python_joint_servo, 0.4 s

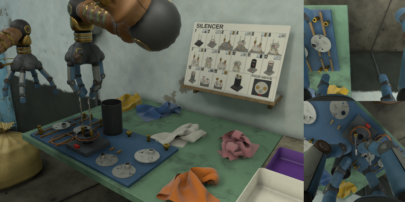R joints 39 54 -100 116 53 -97 -7, 512 -36 254, 1 0 -100, 9 100 0, 26, tips 0 -23 179, 23 0 179, 0 23 179, -23 0 179. L joints -12 2 31 112 -1 -113 -64, 510 380 171, 0 -1 -100, -71 71 0, 195, tips 0 110 179, 110 0 179, 0 -110 179, -110 0 179. Torso joints 621. Base. Camera -64 -776 540, 74 58 -33, 61 -79 0
right.servo_j([0.679, 0.938, -1.742, 2.017, 0.920, -1.699, -0.127])
right.gripper.move(0.026)
right.move_thumb(0.000, -0.023, 0.179)
right.move_index(0.023, 0.000, 0.179)
right.move_middle(0.000, 0.023, 0.179)
right.move_ring(-0.023, 0.000, 0.179)
left.servo_j([-0.210, 0.028, 0.537, 1.949, -0.010, -1.971, -1.116])
left.gripper.move(0.195)
left.move_thumb(0.000, 0.110, 0.179)
left.move_index(0.110, 0.000, 0.179)
left.move_middle(0.000, -0.110, 0.179)
left.move_ring(-0.110, 0.000, 0.179)
torso.move(0.621)
base.move(0.000, 0.000, 0.000)

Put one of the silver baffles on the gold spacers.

right.servo_j([0.851, 0.961, -1.896, 2.024, 0.888, -1.589, -0.340])
right.move_middle(0.000, 0.024, 0.179)
left.servo_j([-0.210, 0.029, 0.537, 1.948, -0.012, -1.971, -1.116])
